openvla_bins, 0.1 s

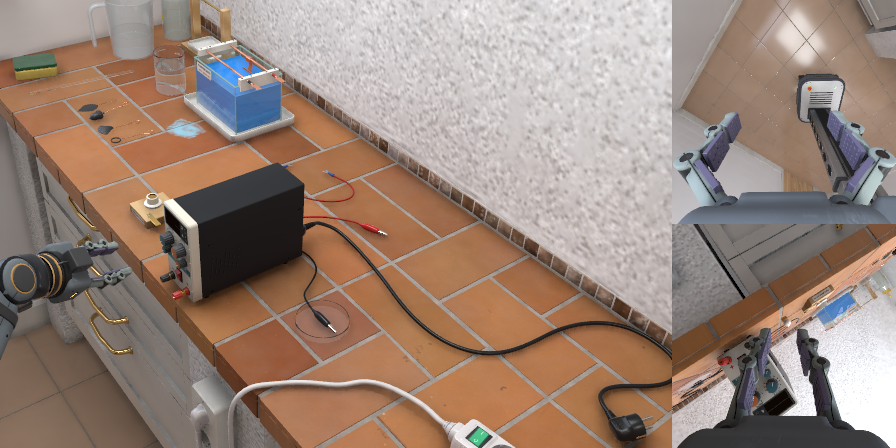R -359 61 1312, 39 -9 91, -51 -85 13, 34. L -987 -137 1166, -5 80 60, 99 12 -7, 106. Camera 908, 5 -80 -60

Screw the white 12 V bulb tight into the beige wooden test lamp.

127 125 130 130 128 142 82 128 128 128 128 128 128 255
